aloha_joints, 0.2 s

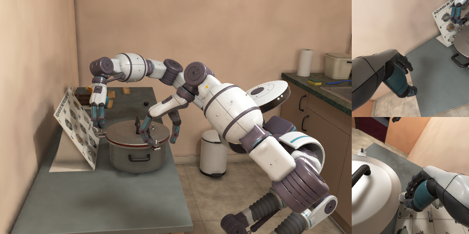R joints 1 127 55 84 138 -69 -39, 802 -321 196, 0 0 -100, 50 87 0, 26, tips 21 34 153, 34 80 155, 9 81 154. L joints 155 44 -68 108 89 -97 50, 701 117 278, 0 0 -100, -97 26 0, 55, tips 21 -20 153, 33 -96 154, 9 -96 154. Torso joints 158. Base. Camera 1144 1121 762, -41 -84 -34, -90 43 4
[2.704, 0.774, -1.179, 1.879, 1.549, -1.697, 0.864, 0.47, 0.021, -0.020, 0.153, 0.033, -0.096, 0.154, 0.009, -0.096, 0.154, 0.017, 2.210, 0.955, 1.465, 2.413, -1.204, -0.672, 0.21, 0.021, 0.034, 0.153, 0.034, 0.080, 0.155, 0.009, 0.081, 0.154, 0.158, 0.000, 0.000, 0.000]

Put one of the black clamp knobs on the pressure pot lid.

[2.704, 0.774, -1.180, 1.878, 1.549, -1.696, 0.863, 0.47, 0.021, -0.020, 0.153, 0.033, -0.096, 0.154, 0.009, -0.096, 0.154, 0.013, 2.207, 0.953, 1.472, 2.409, -1.196, -0.673, 0.09, 0.023, 0.056, 0.146, 0.032, 0.069, 0.152, 0.008, 0.070, 0.151, 0.158, 0.000, 0.000, 0.000]
